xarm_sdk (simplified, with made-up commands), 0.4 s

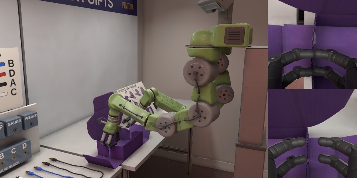R 579 -133 107, 61 0 -79, 1 -100 0, 19, tips 19 -18 131, 18 17 131, -18 18 131, -18 -18 130. L 553 125 68, 18 0 -98, -1 -100 0, 0, tips 18 9 129, 18 -4 127, -18 -5 125, -18 8 130. Base. Camera -128 1230 635, 43 -88 -20, -90 -44 0
right.set_servo_cartesian([578.9, -132.6, 106.7, 180.0, -37.8, 0.5])
right.set_gripper_position(131)
right.move_thumb(18.7, -18.0, 130.8)
right.move_index(18.4, 17.5, 130.5)
right.move_middle(-18.4, 18.1, 130.5)
right.move_ring(-18.4, -17.8, 130.4)
left.set_servo_cartesian([553.5, 125.1, 68.2, -179.8, -10.6, -0.4])
left.set_gripper_position(0)
left.move_thumb(18.2, 8.8, 129.3)
left.move_index(18.4, -3.7, 127.0)
left.move_middle(-18.4, -5.0, 125.1)
left.move_ring(-18.4, 7.6, 130.3)
base.move(0.0, 0.0, 0.0)

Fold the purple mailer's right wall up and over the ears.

right.set_servo_cartesian([535.9, -205.7, 114.3, 186.6, -16.6, -1.4])
right.set_gripper_position(146)
right.move_thumb(18.7, -18.8, 130.8)
right.move_index(18.4, 18.9, 130.5)
right.move_middle(-18.4, 19.5, 130.5)
right.move_ring(-18.4, -19.1, 130.3)
left.set_servo_cartesian([551.3, 125.2, 55.9, -179.7, -10.0, -0.4])
left.set_gripper_position(4)
left.move_thumb(18.2, 7.4, 129.1)
left.move_index(18.4, -3.2, 129.2)
left.move_middle(-18.4, -4.6, 129.2)
left.move_ring(-18.4, 0.6, 128.3)
